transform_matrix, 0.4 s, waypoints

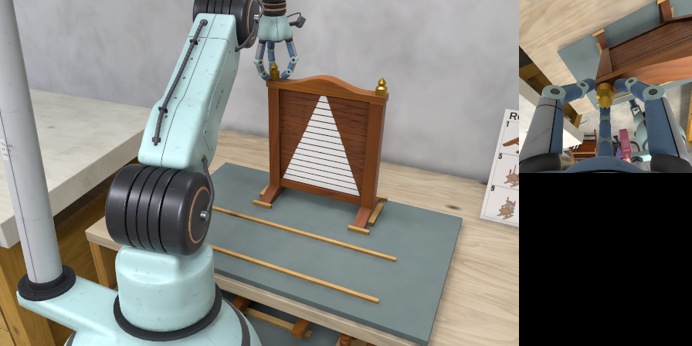R 639 132 380, 0 0 -100, -81 -59 0, 34, tips 0 -26 147, 21 12 146, -22 12 147. Base. Camera -459 -393 787, 77 40 -50, 45 -89 -3
matrix: 0.590 -0.807 0.003 0.639 -0.807 -0.590 0.004 0.132 -0.001 -0.005 -1.000 0.380; gripper: 0.034; thumb: 0.000 -0.026 0.147; index: 0.021 0.012 0.146; middle: -0.022 0.012 0.147
base: 0.000 0.000 0.000

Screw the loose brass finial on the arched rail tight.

matrix: 0.997 -0.083 0.000 0.639 -0.083 -0.997 0.004 0.131 -0.001 -0.004 -1.000 0.382; gripper: 0.042; thumb: 0.000 -0.029 0.147; index: 0.025 0.014 0.146; middle: -0.025 0.014 0.147
